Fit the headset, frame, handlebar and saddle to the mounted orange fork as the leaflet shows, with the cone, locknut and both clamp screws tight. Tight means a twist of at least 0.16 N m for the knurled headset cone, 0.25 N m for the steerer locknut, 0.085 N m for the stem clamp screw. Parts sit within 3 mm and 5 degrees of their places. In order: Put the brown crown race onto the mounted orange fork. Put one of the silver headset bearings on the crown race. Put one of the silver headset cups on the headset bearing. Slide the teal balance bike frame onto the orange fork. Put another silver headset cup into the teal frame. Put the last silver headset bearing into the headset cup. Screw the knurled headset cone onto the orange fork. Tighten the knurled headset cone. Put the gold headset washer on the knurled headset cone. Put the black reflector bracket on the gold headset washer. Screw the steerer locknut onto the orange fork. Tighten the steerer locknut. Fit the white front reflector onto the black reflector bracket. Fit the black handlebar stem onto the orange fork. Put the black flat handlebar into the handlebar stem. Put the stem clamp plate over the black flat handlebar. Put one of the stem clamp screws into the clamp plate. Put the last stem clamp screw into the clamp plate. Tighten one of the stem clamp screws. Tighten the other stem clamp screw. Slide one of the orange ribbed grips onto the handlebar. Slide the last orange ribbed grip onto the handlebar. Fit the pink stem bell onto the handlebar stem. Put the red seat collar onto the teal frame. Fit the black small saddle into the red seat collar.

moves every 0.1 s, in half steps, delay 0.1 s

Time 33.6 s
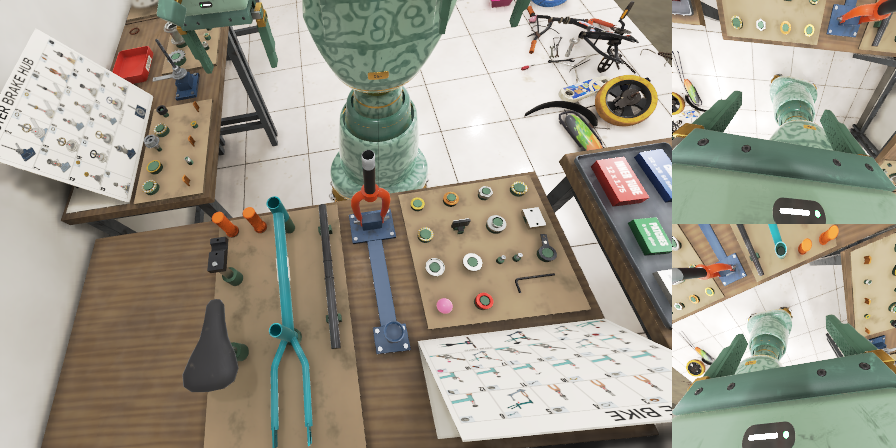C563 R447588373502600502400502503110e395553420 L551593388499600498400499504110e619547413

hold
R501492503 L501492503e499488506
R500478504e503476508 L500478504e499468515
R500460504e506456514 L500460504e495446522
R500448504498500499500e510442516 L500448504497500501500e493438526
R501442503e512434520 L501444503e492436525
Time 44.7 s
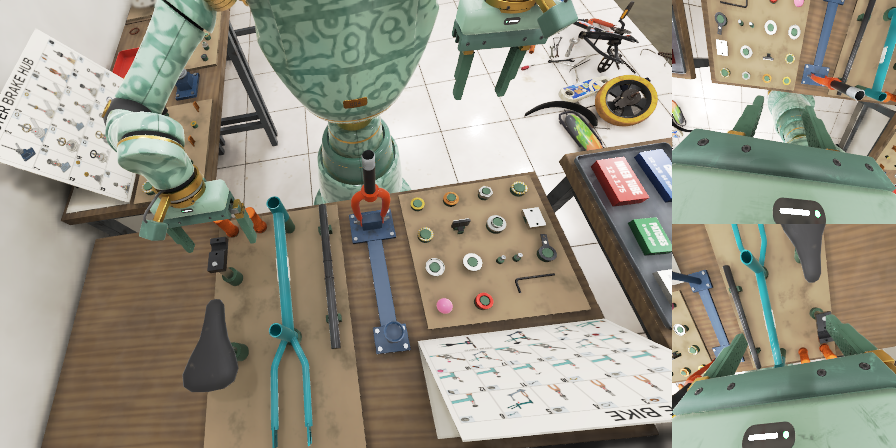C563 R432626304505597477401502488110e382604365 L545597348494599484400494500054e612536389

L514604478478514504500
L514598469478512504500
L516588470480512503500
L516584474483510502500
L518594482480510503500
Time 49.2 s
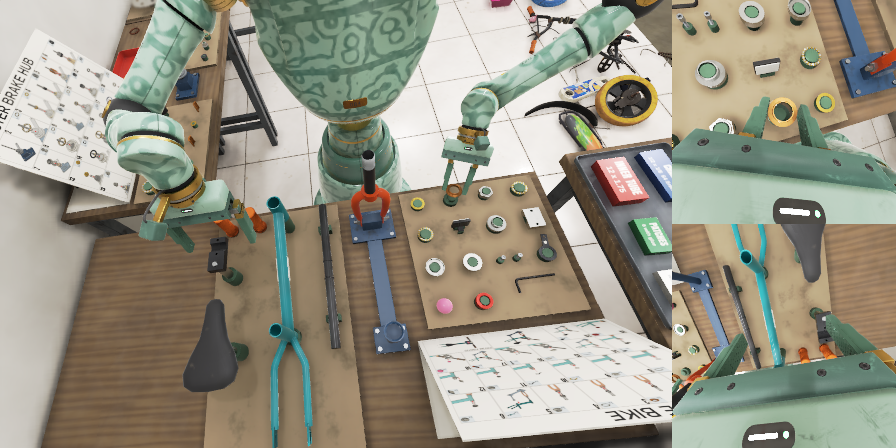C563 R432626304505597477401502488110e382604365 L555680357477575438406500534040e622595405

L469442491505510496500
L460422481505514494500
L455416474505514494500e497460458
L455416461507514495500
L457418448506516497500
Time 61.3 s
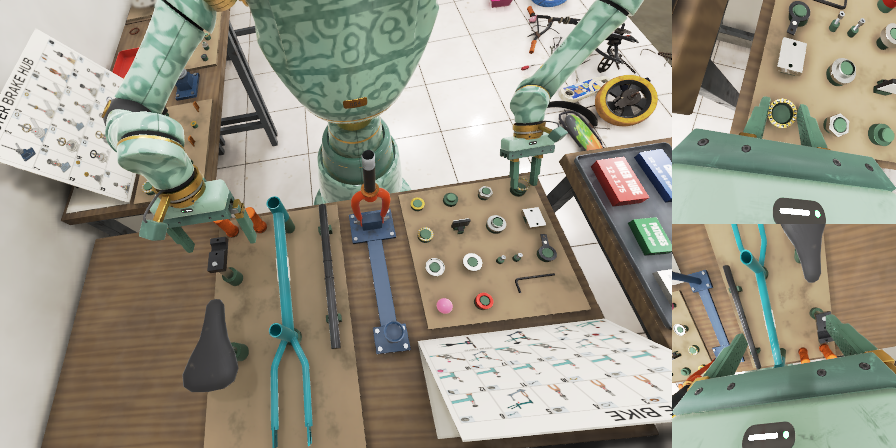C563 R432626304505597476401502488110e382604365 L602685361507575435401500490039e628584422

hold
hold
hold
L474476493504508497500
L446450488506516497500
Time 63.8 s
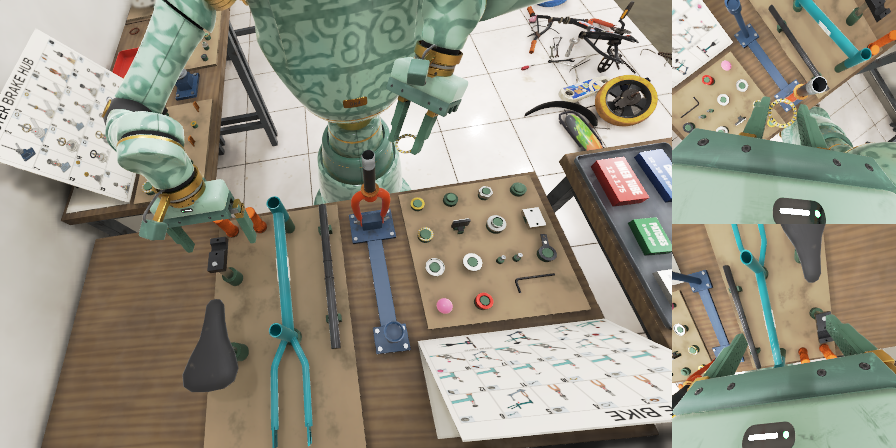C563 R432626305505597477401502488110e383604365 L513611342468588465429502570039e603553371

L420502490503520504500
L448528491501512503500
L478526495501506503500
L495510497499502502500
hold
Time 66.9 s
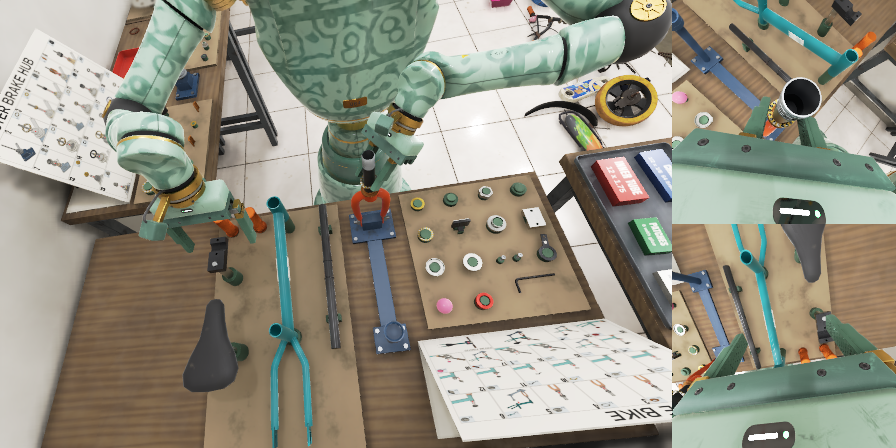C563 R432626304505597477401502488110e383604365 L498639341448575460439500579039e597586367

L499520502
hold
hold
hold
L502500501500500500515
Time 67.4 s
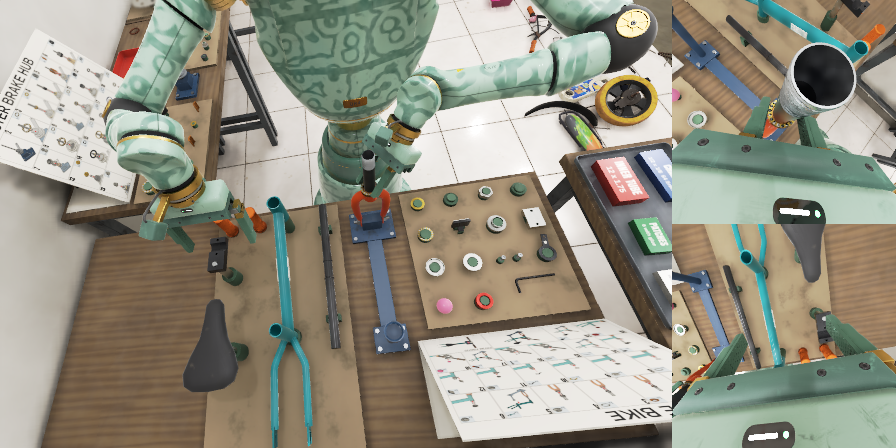C563 R432626304505597476401502488110e383604365 L498645341448575460439500579039e597590368

hold
hold
L500498500
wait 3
R513526489502500501460 L512480511e512480502
R525556474504500500460 L530462520500498500506
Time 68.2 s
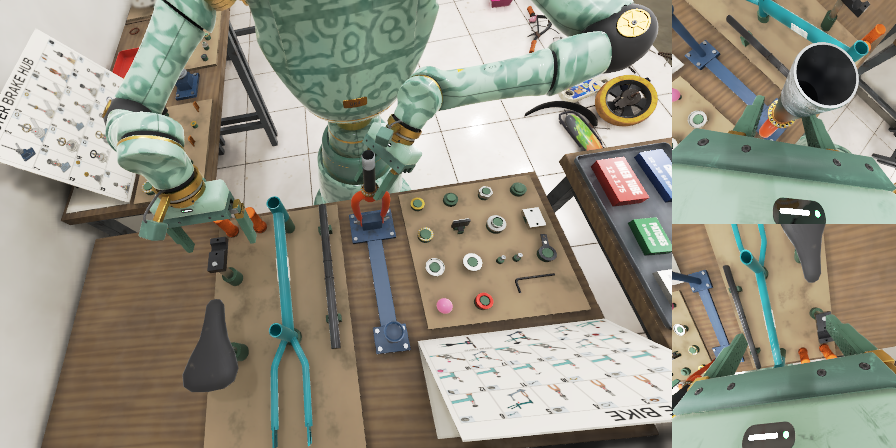C563 R432626304505597476401502488109e383604365 L498644341448575460439500579054e597590368

R532574469504498500461 L558470519503492499500
R532572469504500502500 L579492512503484499500
R532572469504500502500 L595514504504476497500
R533572467503500499500e557538494 L601530496504472497500
R530570468503500499500e556534496 L603540493502470496500
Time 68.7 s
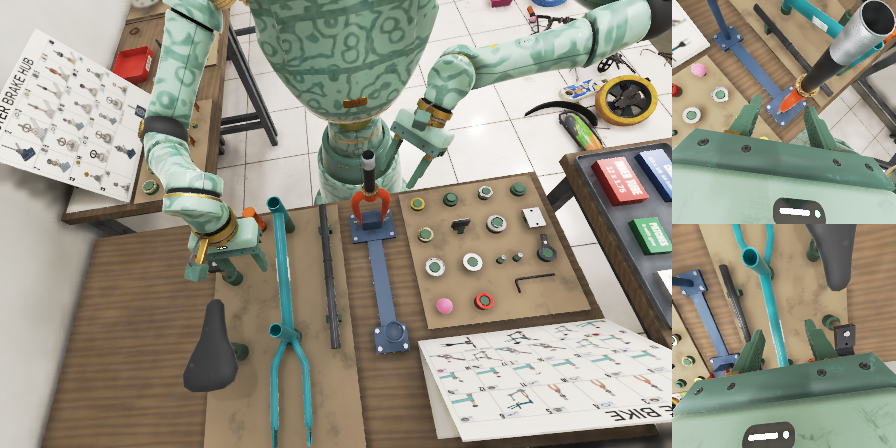C563 R440645296504598481401502488056e395614362 L517642344454577455429499570060e610585378

R529568470502500501500 L605542494501470498500
R530574468504500502500 L605542494501470498500
R530582468 L601542492501470498500
R522580475502500501500 L600544489501470498500e526494559
R512568486 L599546491498470499500e522492552
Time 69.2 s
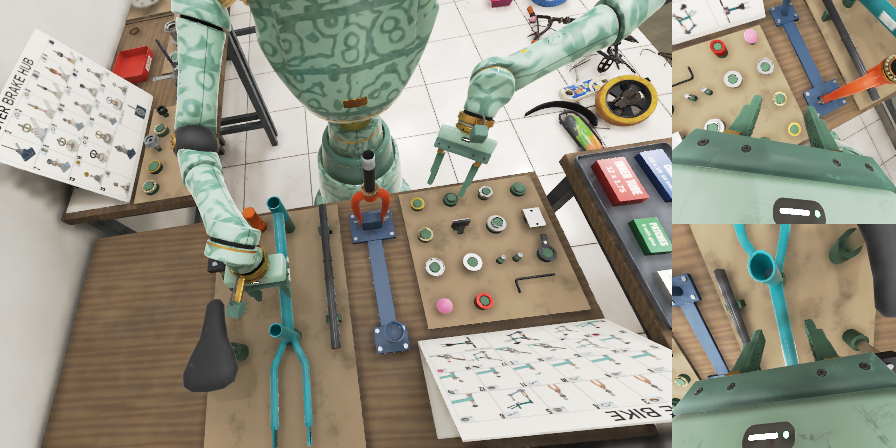C563 R448665287504599485401502488056e409619360 L544653341469578445412499548060e622586398

R505538496 L595546491498472499500
L591550489498472499500
L581546488497474501500
L569544489497478501500
L572550488496476500500
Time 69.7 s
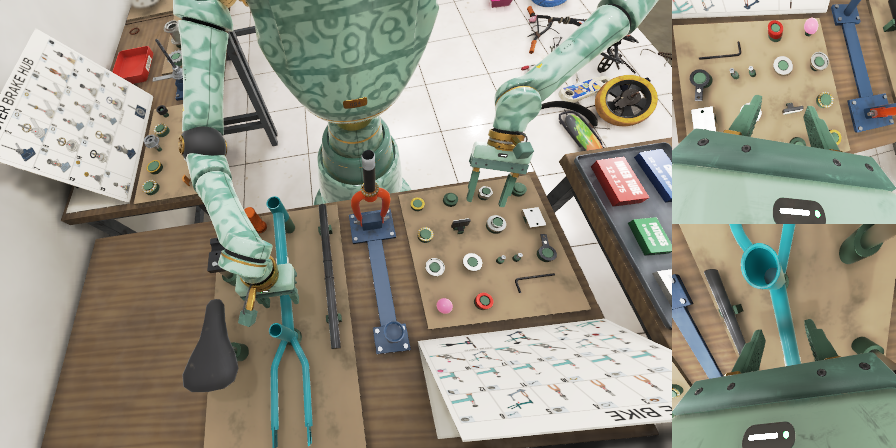C563 R449672286504599485401502488056e413621360 L568665338483577438403500525060e626586409

L574558489496476500500
L554562492497482501500
L530556495498490499500
L510534498
hold
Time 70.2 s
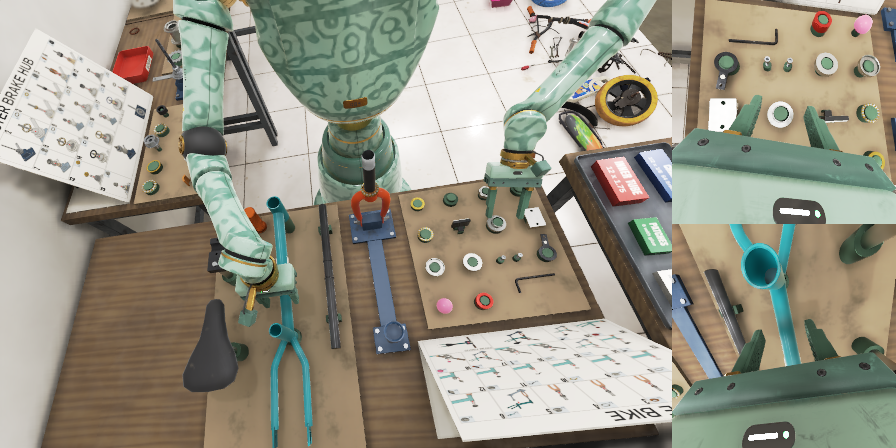C563 R449672286504599485401502488056e413621360 L582680336493575434401500511060e625592410

L499500502
hold
hold
L496522500
L493544501e487524482
L496548500
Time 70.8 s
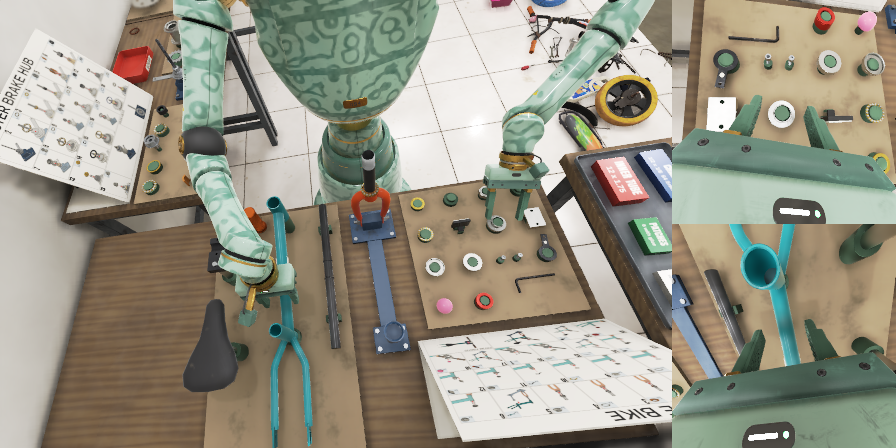C563 R449672286504599485401502488056e413621360 L581682336493575434401500511060e624594409

L498538499
L499522502
L501508503
hold
hold
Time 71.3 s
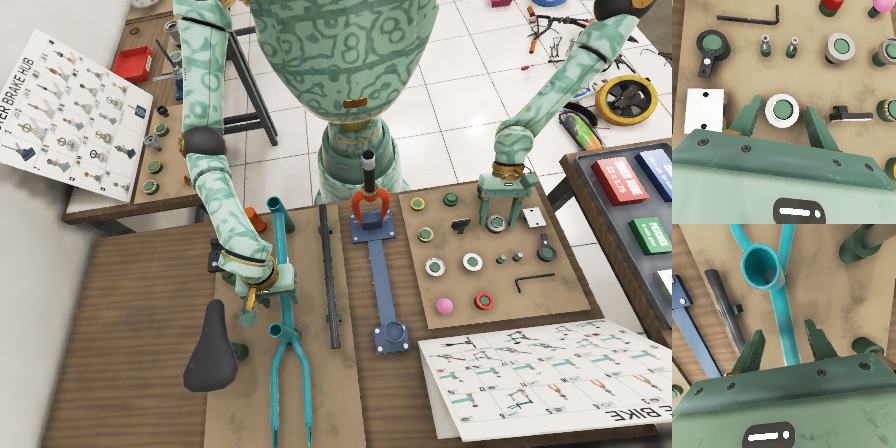C563 R449672286504599485401502488056e413621360 L581691336493575434401500511060e621599407

L499498502500500500460
L499498502499500502460
L500498500500500500460
L497500501502500501490
L497500501502500501490
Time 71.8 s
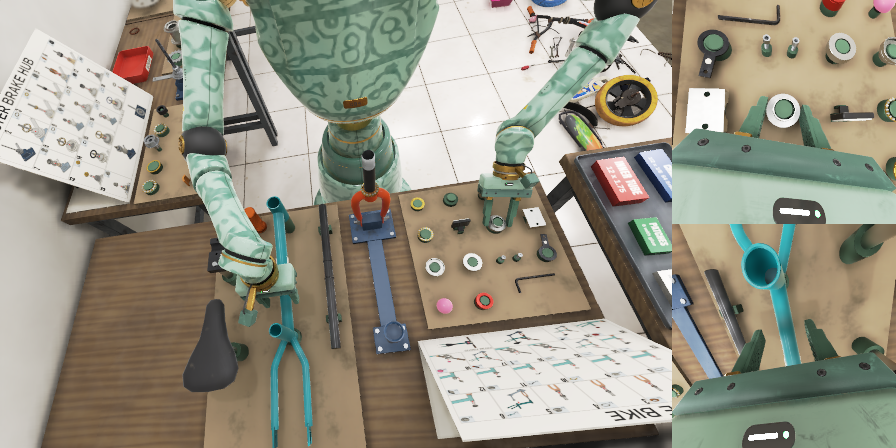C563 R449672286504599485401502488056e413621360 L581691336493575434401500510045e621599407

L497500501499502502490
hold
L497500501500500500500
hold
hold
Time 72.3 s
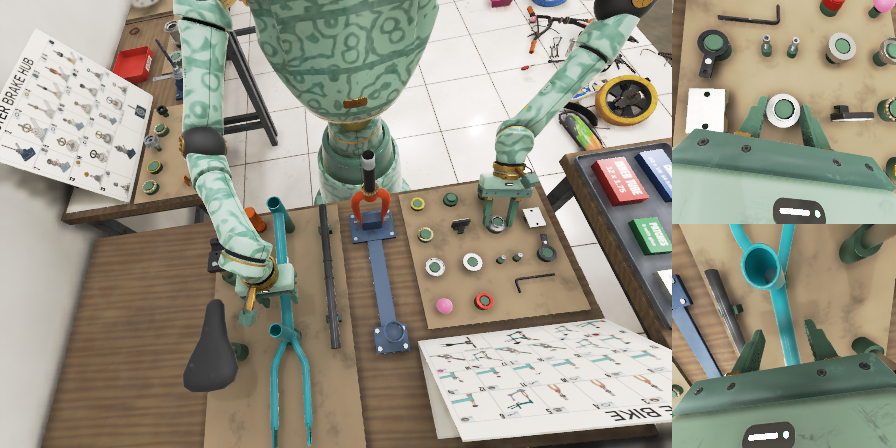C563 R449672286504599485401502488056e413621360 L581691336493575434401500511045e621599407

hold
L497482501
L498466499
L498452499
L500448500
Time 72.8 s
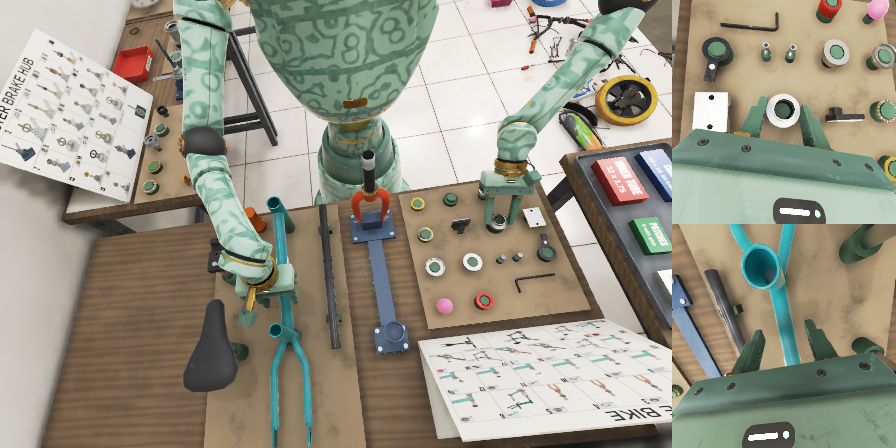C563 R449672286504599485401502488056e413621360 L581686336493575435401500511045e622597408

L500464500
L500486500
hold
hold
L478474502503506499500
L456446502505514498500
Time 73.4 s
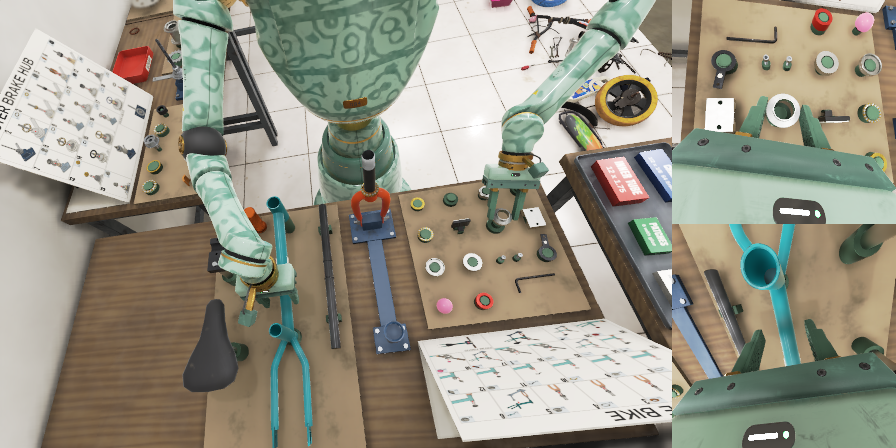C563 R449672286504599485401502488056e413621360 L581680336493575434401500511045e624592409

L444432503507518495500
L442430504507518495500e503470481
L444432504506516497500e500472478
L442430504506518497500
L439424504506520497500
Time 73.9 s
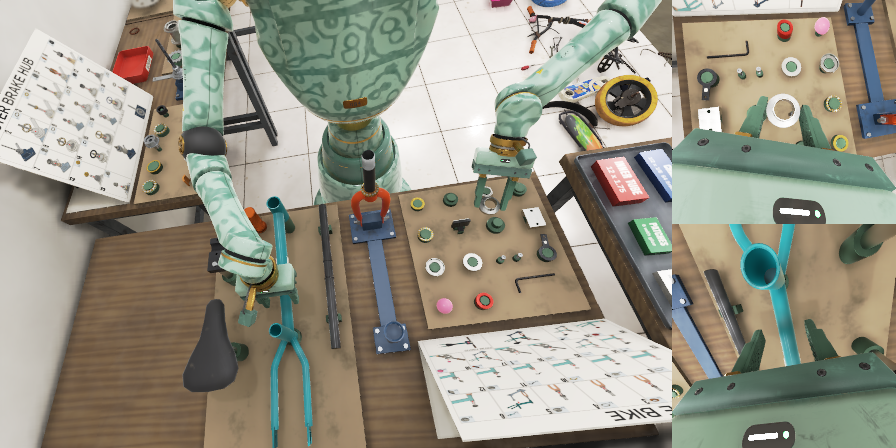C563 R449672286504599485401502488056e413621360 L567664336487579440403502525045e625586406

L433416503506522497500
L429414502507522495500
L426414500507522495500
L425414497508522497500
L426416495507522499500e472454436
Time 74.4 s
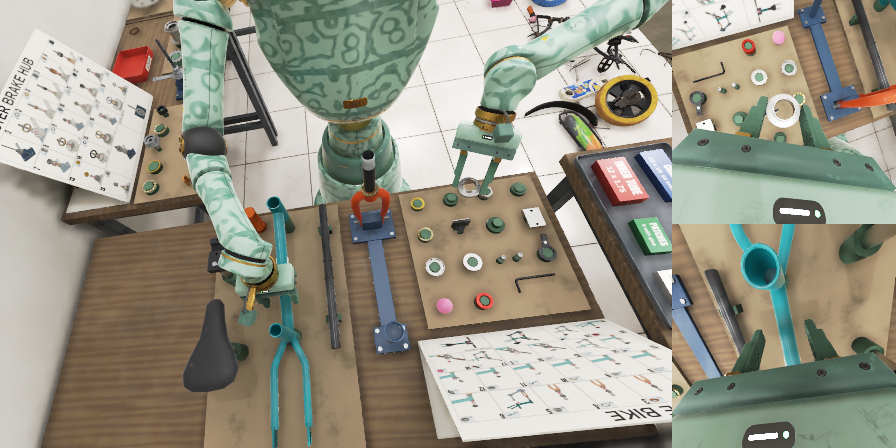C563 R449672286504599485401502488056e412621360 L550643337479583448410504543045e623579397

L423418496505522498500
L421420500505522498500
L417424509505524498500
L411428515505524498500
L409436514504522500500
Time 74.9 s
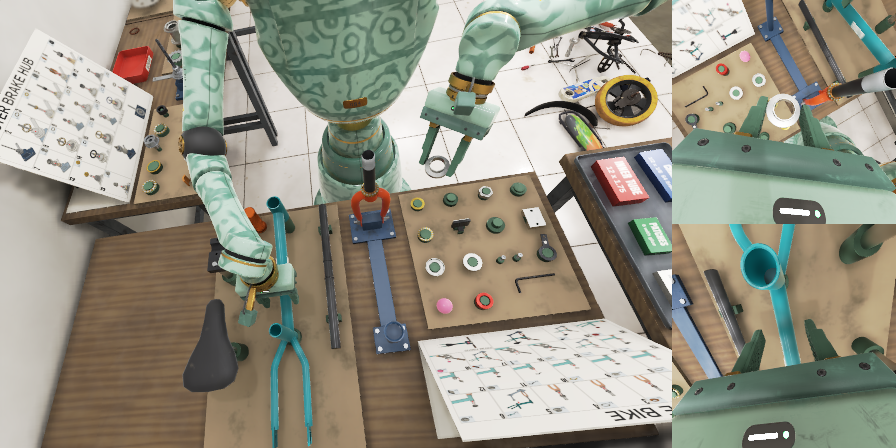C563 R449672286504599485401502488056e413621360 L529622337471586458420503561045e614567380

L404442511504522500500
L399454508504524500500
L400468506504524500500
L423496505504518502500
L453522505501510503500
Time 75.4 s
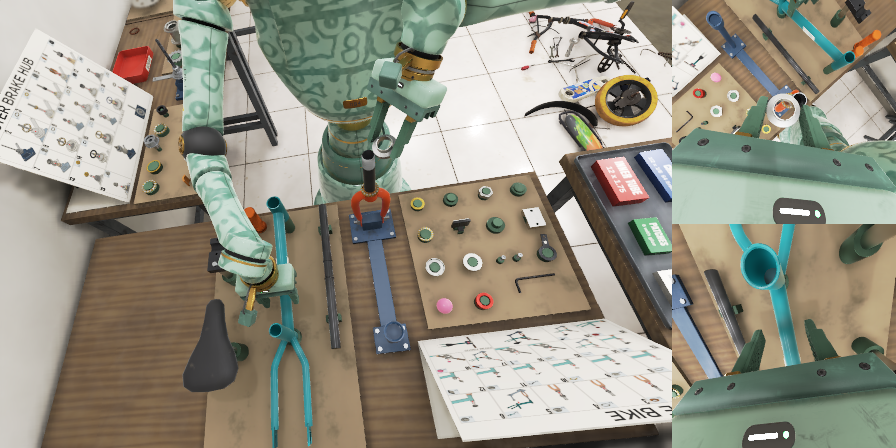C563 R449672286504599485401502488056e413621360 L503610340465588469435501576045e595556364

L478524502
L495510502499502502500
hold
hold
hold
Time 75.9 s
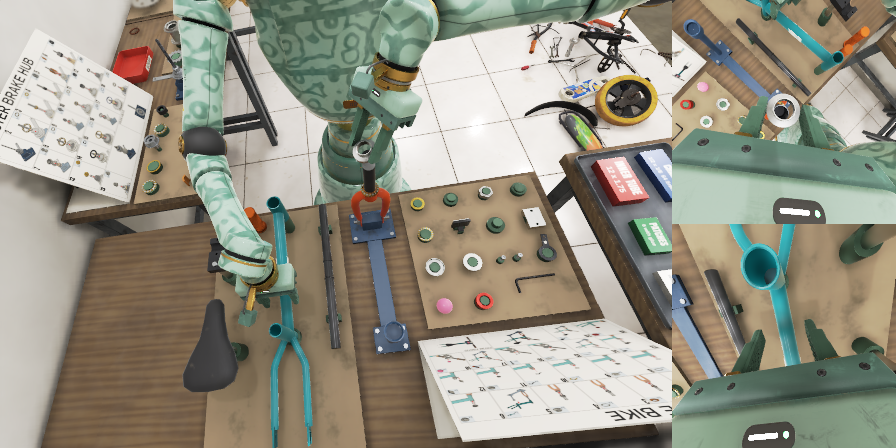C563 R449672286504599485401502488056e413621360 L497613341462588471439499579045e590558360

L504512500
L506524501
L505522503
L501512503
L503504504
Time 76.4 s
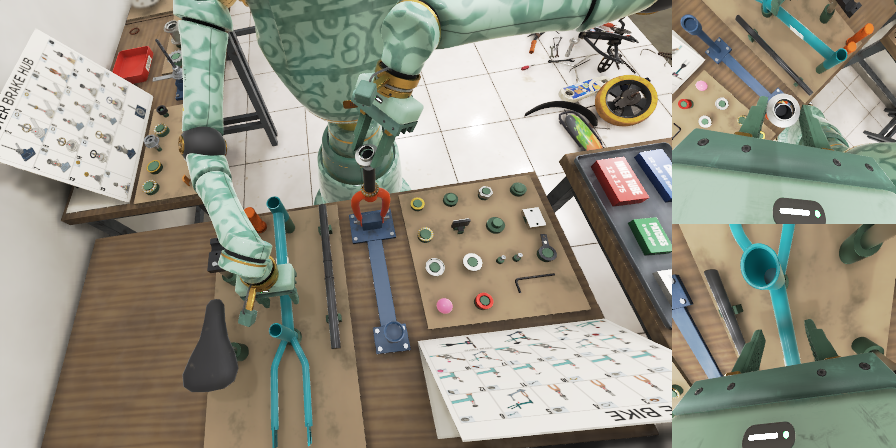C563 R449672286504599485401502488056e413621360 L498617340462588471439499579045e591561360

L504502505
L504500505493500510500
L504502502484500519500
L502502501481500524500
L502502501482500522500
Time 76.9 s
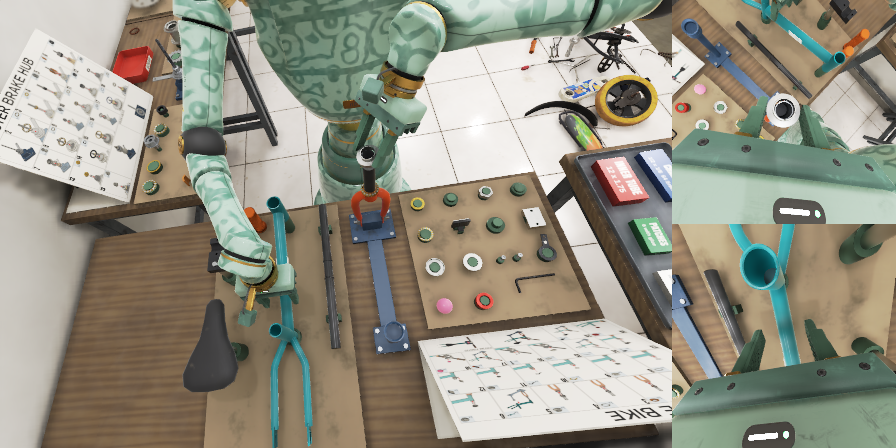C563 R448672286504599485401502488056e413621360 L498617341456584467439500579045e595565362

L500504500488500514500
L500504500
L500502500
hold
L500500500
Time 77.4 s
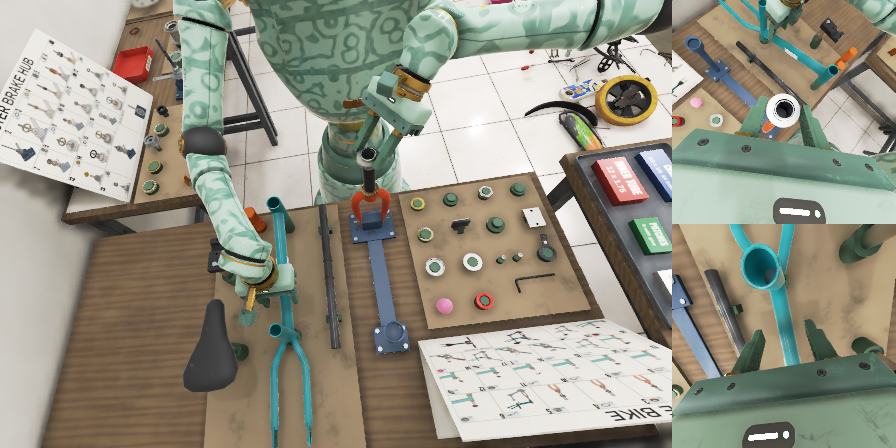C563 R449672286504599485401502488056e413621360 L499618341448575460439500579045e599573366

hold
L500504500
L500528500
L500558500
L500578500
L500582500e495558509
L498578499e494552511
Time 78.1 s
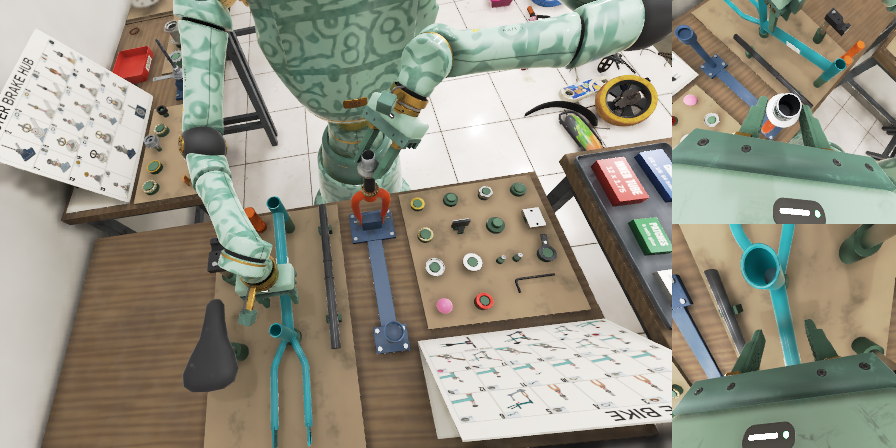C563 R449672286504599485401502488056e413621360 L498629341448575460439500579045e599581366

L498572499e494548511
L500556500e495538509
L498540499
L500518500
hold
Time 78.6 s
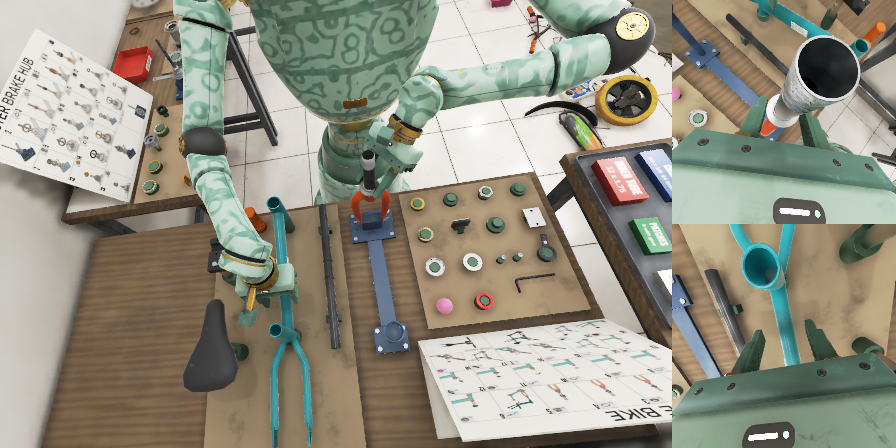C563 R449672286504599485401502488056e412621360 L498645341448575460439500579045e598592369

hold
hold
L500506500501500498514
hold
L498502499
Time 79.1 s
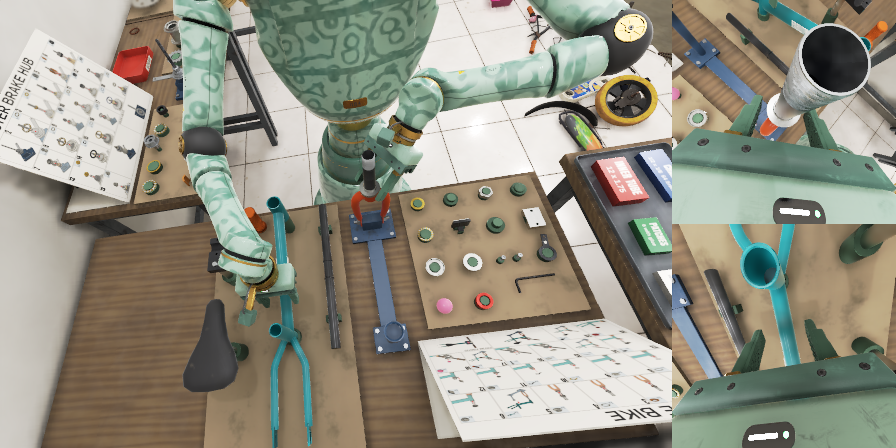C563 R449672286504599485401502488056e412621360 L498646341448575460439500579059e598592369

hold
hold
hold
L512474511
L524446519
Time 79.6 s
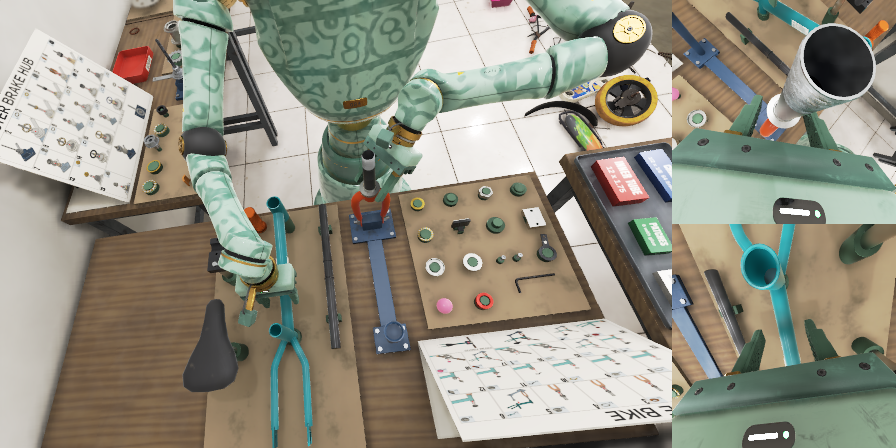C563 R449672286504599485401502488056e412621360 L498646341448576460439500579059e598593369

L519418515
L506402501
L498392490
L493390487e497408485
L485392494500498500500
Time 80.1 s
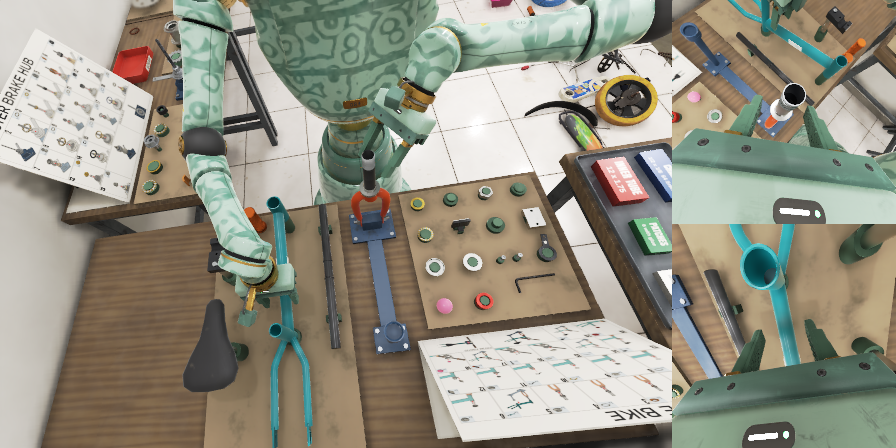C563 R449672286504599485401502488056e412621360 L502623342448575460439500579059e602578368

L473408504
L443450515504498497500
L414494523505496496500
L403532522505494496500
L406550516505494496500
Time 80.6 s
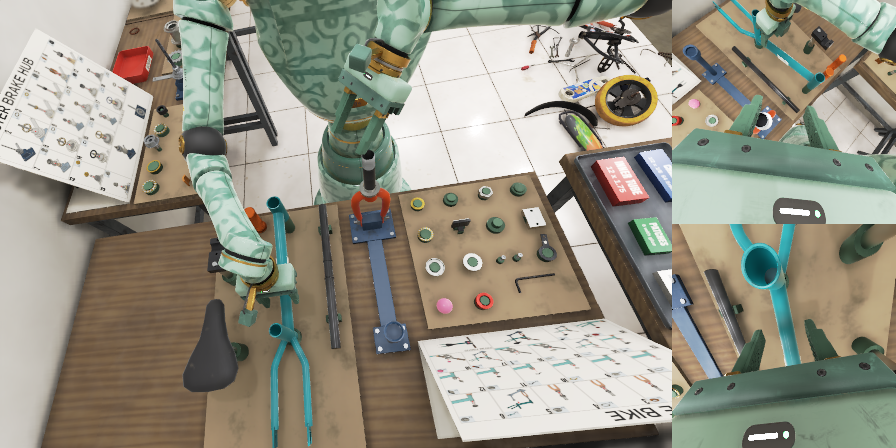C563 R449672286504599485401502488056e413621360 L488609345451577460437500577059e589562359

L412562513505494496500
L418568509504494497500
L421572509504494497500
L422574507504494497500
L424578508504494497500
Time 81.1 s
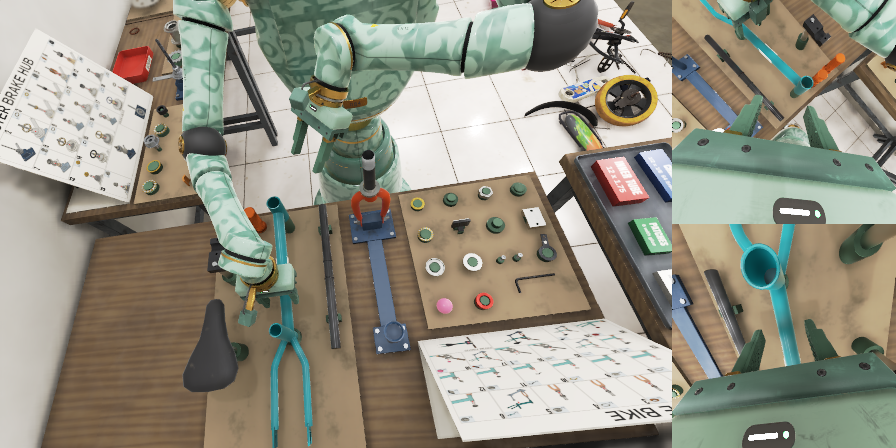C563 R449672286504599485401502488056e413621360 L465627347456581461432499573059e560570350

L425580506502494496500
L428578503502494496500
L434572502504494497500
L448564496
L465552489
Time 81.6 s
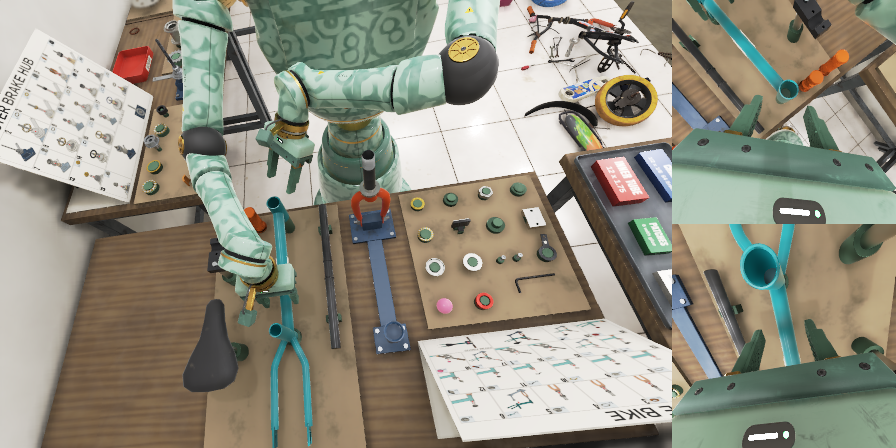C563 R449672286504599485401502488056e413621360 L446647348461584461428499569059e537584352

L483532489500500500500
hold
hold
hold
hold
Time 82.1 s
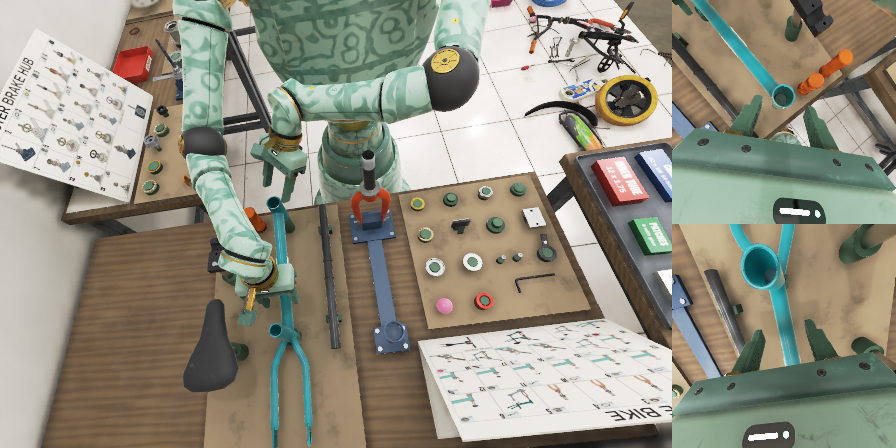C563 R449672286504599485401502488056e413621360 L443652346462584461428499569059e533589355

hold
R500520500 L493522492
R500540500 L487544482e484520510
R499550502 L483550480e482526513
R498546499 L484540483e487532516
R500540500 L489522490e494526512
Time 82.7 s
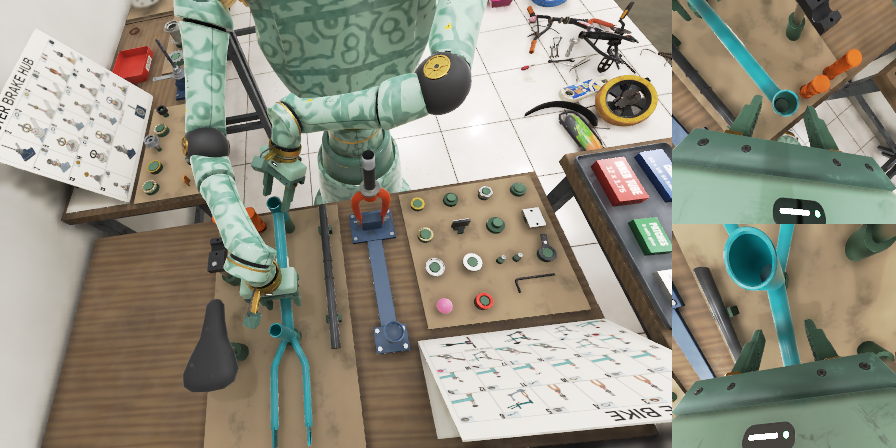C563 R449679286504599486401502488056e414622360 L441659343462584461428499569059e530593356

R501534503
R501520503
hold
hold
R500498500500500500460 L502498501498500499460
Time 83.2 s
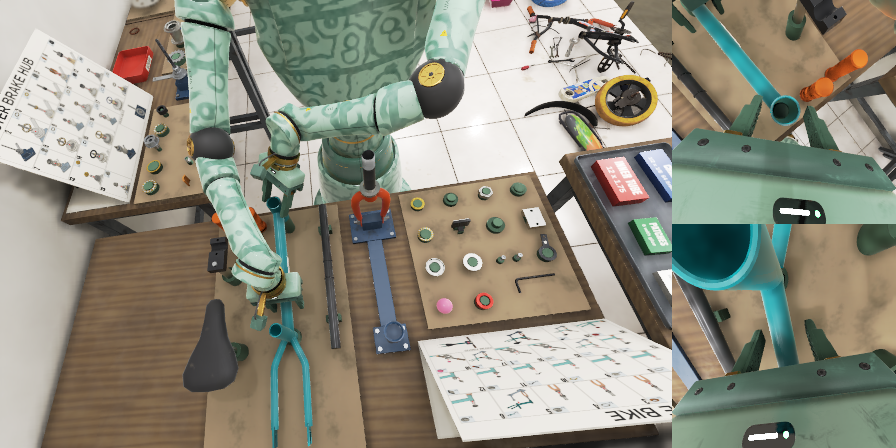C563 R448686286504599485401502488056e416623361 L439662342462584461428499569059e529596358

R500498500500500500460 L500500500498500499460
R500498500500500500460 L500500500500502500460
R499498502500500500490 L501500498500500500465
R499498502500500500490
R499498502500500500490 L500500500500500500500
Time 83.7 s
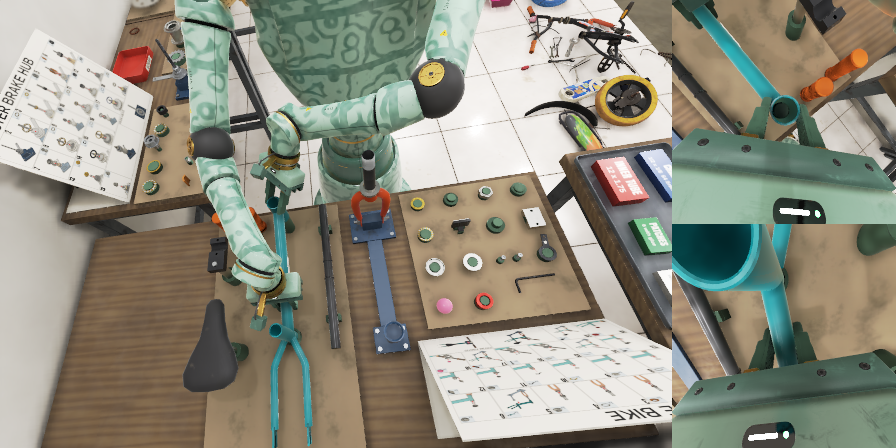C563 R449686286504599485401502488026e416623361 L439662342462584461428500570036e529596358

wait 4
R499478502 L500480500
R499456502 L500458500
R500438500 L501444498
R502440501 L503448499
R502454501 L503466499
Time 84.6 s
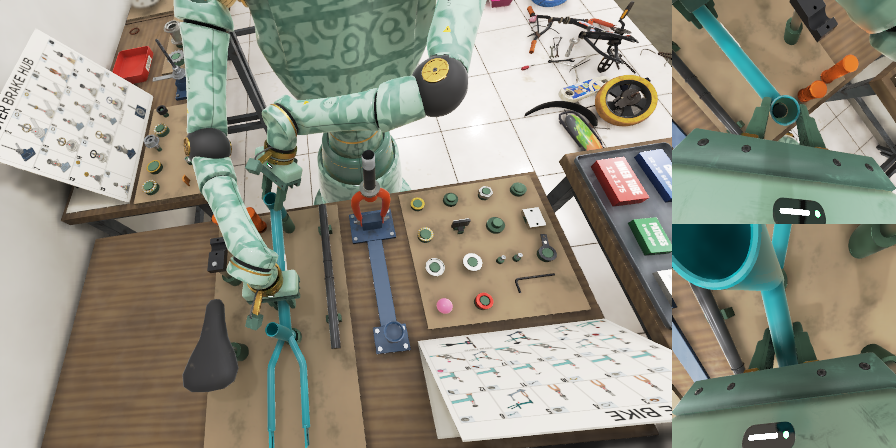C563 R448680286504599486401502489026e414623361 L439656342462584462428499570036e530593356

hold
hold
L500500500
R505486503 L504494500
R520462501 L519470499
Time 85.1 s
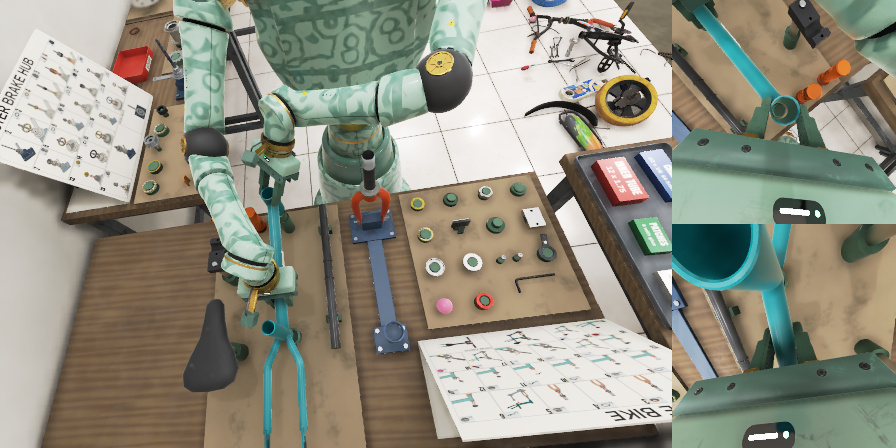C563 R448675286504599485401502489026e413622360 L439651342462584461428499570036e531590355

R538434501 L537442499
R552412500 L553420498e550442477
R558402501 L559408499
R564396499 L560402497
R563398501 L560404497
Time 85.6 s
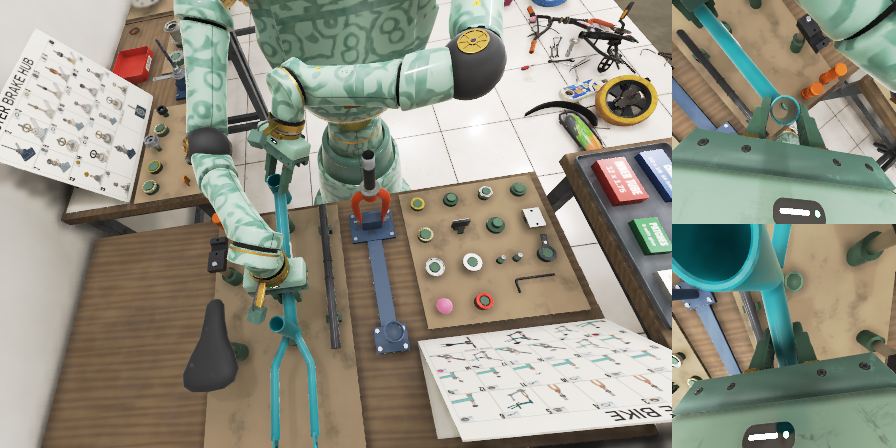C563 R458660286503599485401502489026e418618356 L449636342462584461428500569036e540579351

R563400501 L560406497
R563396501 L563404497
R564400502 L564408497
R567404501 L566414498
R577416499 L577424499
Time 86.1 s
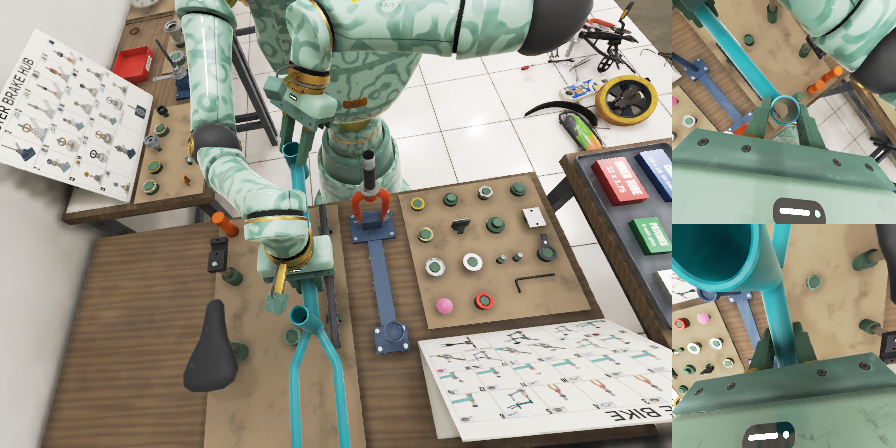C563 R474635285503599485401502489026e429607347 L465611341462584461428500569036e557561350

R590426500 L590436500
R603448502 L601456501
R606466503 L603474502
R590484504 L589490503
R568492504 L569498502
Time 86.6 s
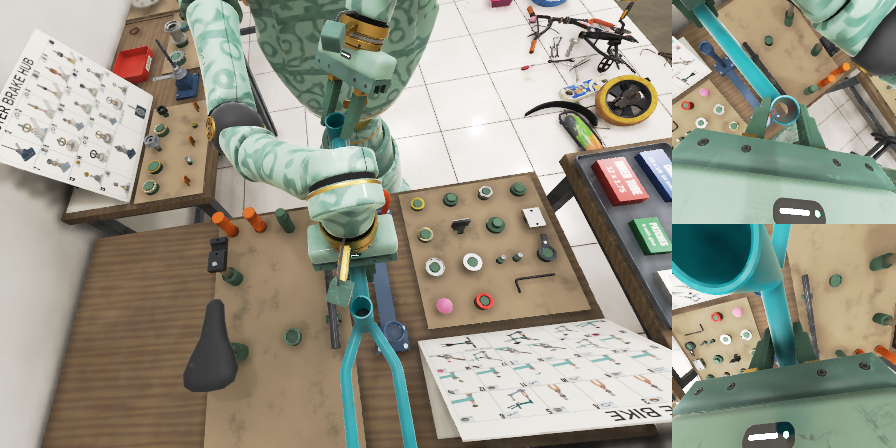C563 R498620285503599486401501489026e448592342 L489597341462584461428500569036e582553357

R537494503 L538502501
hold
hold
R498494504
hold
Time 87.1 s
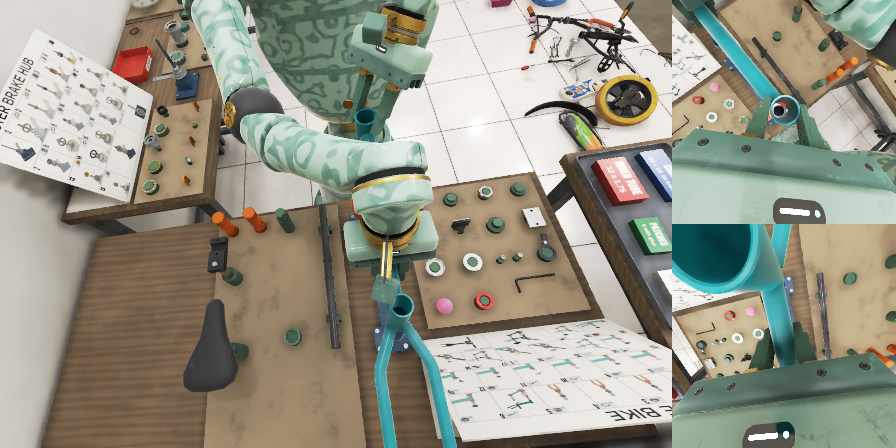C563 R507620285503599485401502489026e456588343 L498597341462584461428500570036e591554362

hold
hold
hold
R501508503 L502516501
R503524504 L505530503
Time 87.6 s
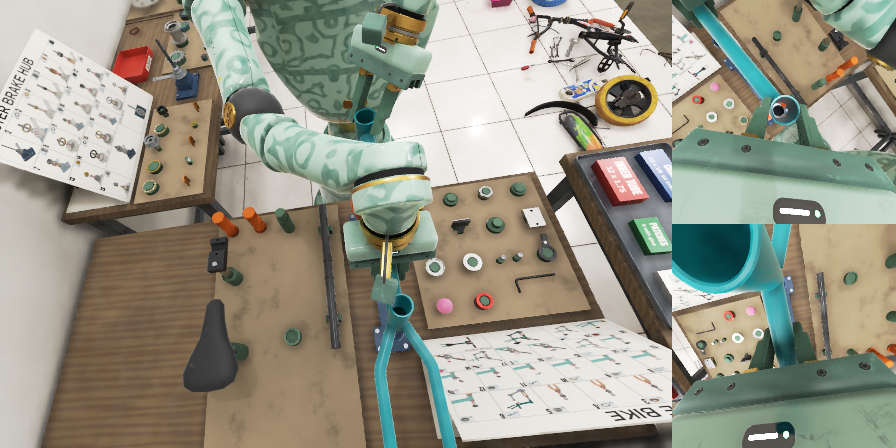C563 R507620285504599485401502489026e456588343 L498597341462584461428500570036e591554362

R503530504 L504536502
R501522503 L501528503
R498510504 L498516504
hold
hold
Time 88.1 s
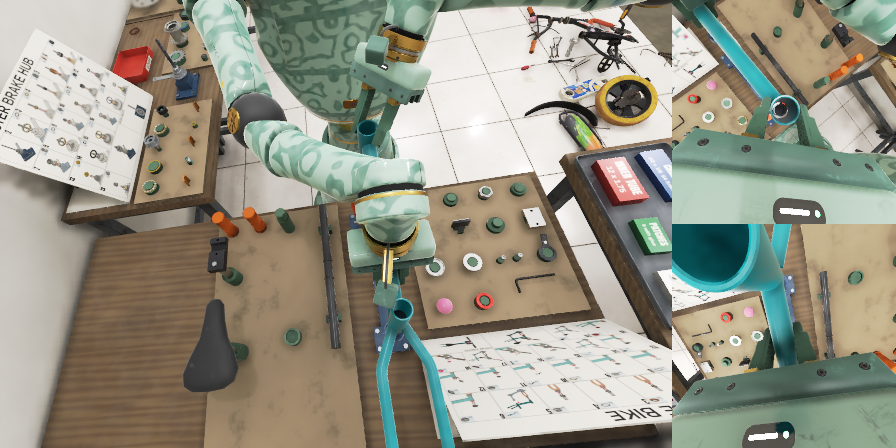C563 R508627285504599485401502489026e456592344 L499604341461583461428500570036e592559361

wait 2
R498524504 L501530503e504530497
R498554504 L501562503e500558496
R499576502 L501582503
R499574502 L502582501
R500560504 L500568504
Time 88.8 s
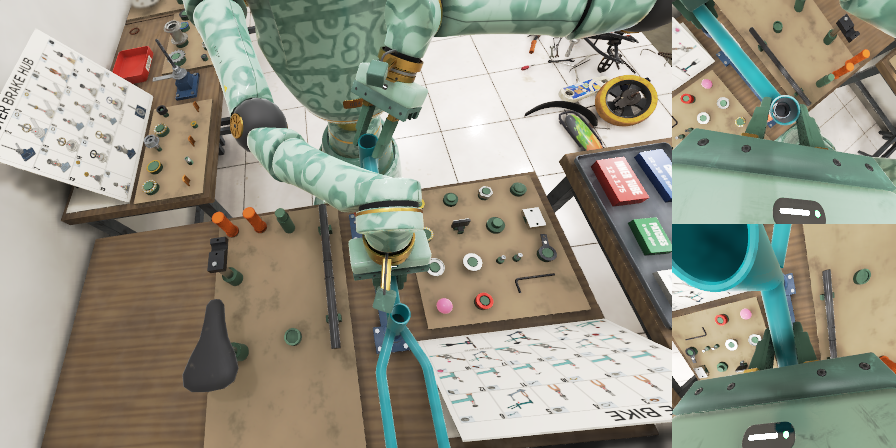C563 R508638285504599485401502489026e455596346 L499614341461583460429500570036e592569361

R499540506 L500550504
R500518504 L501528503
R498502504
hold
hold
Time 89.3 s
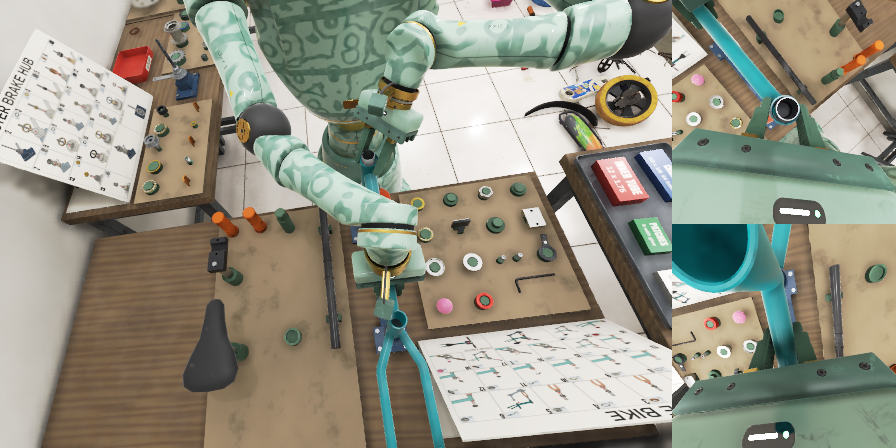C563 R508649285504599485401502489026e456600347 L499625341461583460429500570036e592578361

hold
R501496503 L501508503
R499500502 L503512504
R499500502 L501512503
R498498499 L499508502
L496506503
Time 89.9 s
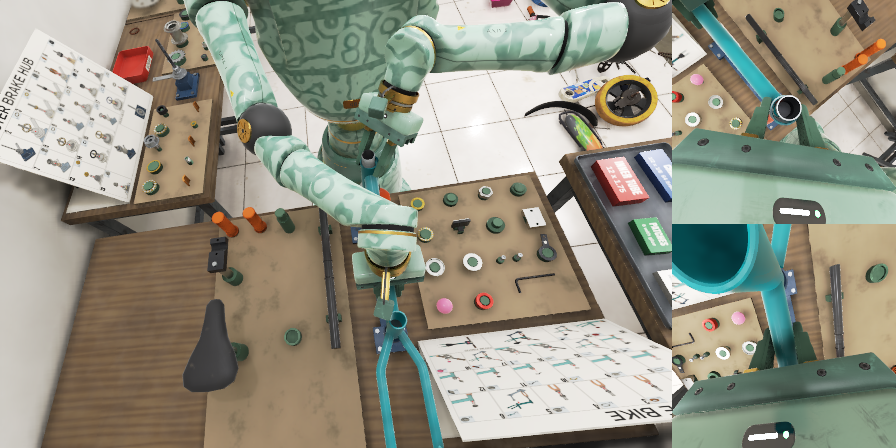C563 R508650285504599485401502489026e456600348 L499627341461583460429500570036e593579362

R498494504 L497506505
R499494506 L500506509
L503506508
R501496503 L502506505
R502498501 L501506503
